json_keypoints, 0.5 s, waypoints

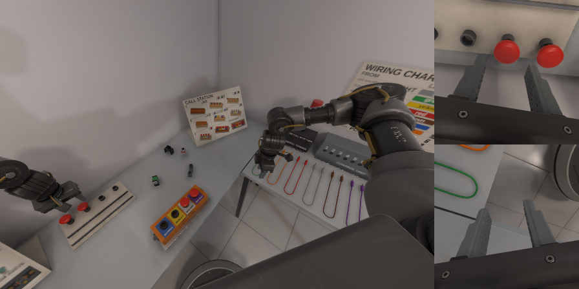R 451 -338 872, 1 0 -100, -94 34 0, 40. L 545 464 853, 18 9 -98, -47 88 0, 47. Base. Camera 128 -24 1458, 67 -21 -71, -29 -96 0
{"right": {"points": [450.3, -338.1, 991.8, 479.3, -348.0, 871.9, 422.7, -327.6, 871.6]}, "left": {"points": [523.3, 452.6, 970.5, 529.7, 493.5, 853.0, 561.2, 434.4, 853.2]}, "base": [0.0, 0.0, 0.000]}

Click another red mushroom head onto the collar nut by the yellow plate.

{"right": {"points": [450.2, -338.1, 991.7, 479.2, -348.1, 871.8, 422.6, -327.7, 871.5]}, "left": {"points": [532.9, 458.2, 913.0, 539.6, 502.0, 795.8, 572.9, 438.2, 796.0]}}
